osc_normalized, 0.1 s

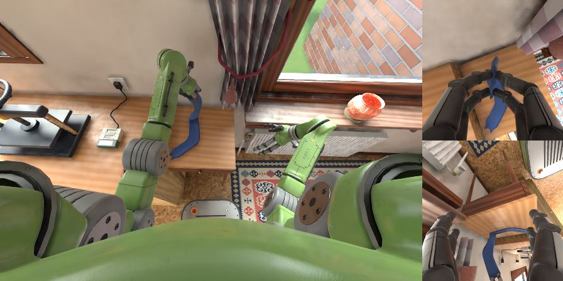R 438 -270 872, 26 48 -84, -87 50 1, 126, tips 18 -74 147, 18 74 147, -18 74 147, -18 -74 147. L 635 82 986, 37 -14 -92, -43 -90 -4, 0, tips 18 10 145, 18 -7 143, -18 -9 145, -18 7 144. Base. Camera 96 -2 1545, 45 -1 -89, -2 -100 0

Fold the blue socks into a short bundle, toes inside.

[0.000, 0.000, 0.000, 0.000, 0.000, 0.000, -1.00, 0.000, 0.000, 0.000, 0.000, 0.000, 0.000, 0.000, 0.000, 0.000, 0.000, 0.000, 0.000, -0.034, -0.028, -0.029, 0.002, 0.014, -0.026, 1.00, 0.000, 0.000, 0.000, 0.000, 0.000, 0.000, 0.000, 0.000, 0.000, 0.000, 0.000, 0.000, 0.000, 0.000, 0.000]
